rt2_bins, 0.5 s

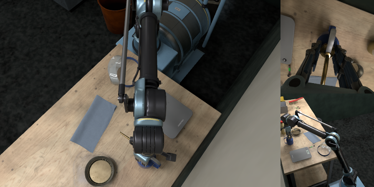R 892 494 1023, -1 0 -100, 100 7 -1, 39. Camera 1010 558 1858, -33 -26 -91, -63 77 0

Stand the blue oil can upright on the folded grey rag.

0 129 117 160 128 128 128 194
